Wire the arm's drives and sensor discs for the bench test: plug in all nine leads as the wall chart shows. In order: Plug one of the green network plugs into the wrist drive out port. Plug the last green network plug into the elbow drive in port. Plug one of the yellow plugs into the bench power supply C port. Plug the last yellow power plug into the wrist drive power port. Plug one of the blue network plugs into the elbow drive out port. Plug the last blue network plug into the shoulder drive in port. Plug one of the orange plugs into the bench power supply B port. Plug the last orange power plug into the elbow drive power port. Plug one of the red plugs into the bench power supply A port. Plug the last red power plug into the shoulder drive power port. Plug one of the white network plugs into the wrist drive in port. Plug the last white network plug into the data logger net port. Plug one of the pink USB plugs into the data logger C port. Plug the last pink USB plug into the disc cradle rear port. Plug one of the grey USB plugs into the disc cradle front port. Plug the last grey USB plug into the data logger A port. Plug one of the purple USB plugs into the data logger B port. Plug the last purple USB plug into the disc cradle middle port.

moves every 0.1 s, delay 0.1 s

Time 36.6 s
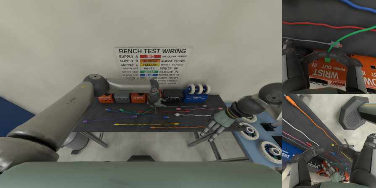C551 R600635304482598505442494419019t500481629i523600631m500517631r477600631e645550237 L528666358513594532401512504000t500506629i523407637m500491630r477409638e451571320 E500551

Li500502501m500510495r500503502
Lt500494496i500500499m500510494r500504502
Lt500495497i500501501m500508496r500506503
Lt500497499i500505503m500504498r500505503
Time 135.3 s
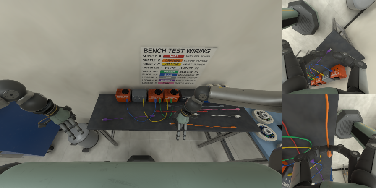C551 R558659315483598493508495400000t500489628i523603628m500506630r477603628e630558286 L402635308518598505444506583015t500517629i523398630m500484631r477398630e354552242 E500551

R454493511500509500500
R451497515500513500500
R450498517500516500500
R454500517500517500500
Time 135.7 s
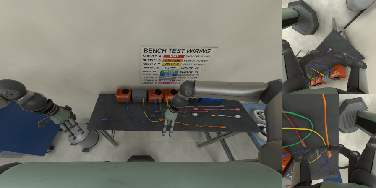C551 R538656320483598496492494401000t500489628i523603628m500506630r477603628e619559298 L403635308518598505444506583015t500517629i523398630m500484631r477398630e355551242 E500551

R459501517500517501500e465505524
R469501515501518501500
R476500515501519500500
R482501513501518500500
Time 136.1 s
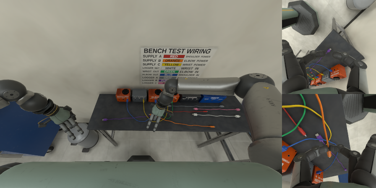C551 R522657327482598500465494406000t500489628i523603628m500506630r477603628e604562309 L403635307518598505444506583015t500517629i523398630m500484631r477398630e355552241 E500551

R484502512501518500500
R486503511500518500500
R487502512500518501500
R487501512501519501500
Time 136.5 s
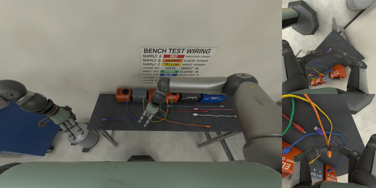C551 R515658333483598505441494420000t500489628i523603628m500506630r477603628e596565313 L403635307518598505444506583015t500517629i523398630m500484631r477398630e355552241 E500551

R487501511501518500500
R487502511501518500500
R487502512501519500500
R487502512500519500500
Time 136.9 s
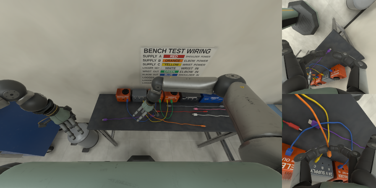C551 R508659339485598510421494439000t500489628i523603628m500506630r477603628e589567315 L403635307518598505444506583015t500517629i523398630m500484631r477398630e355552241 E500551

R487502512500518500500
R487502511501518500500
R487501511501518500500e479502505
R487502511501518500500e478500505
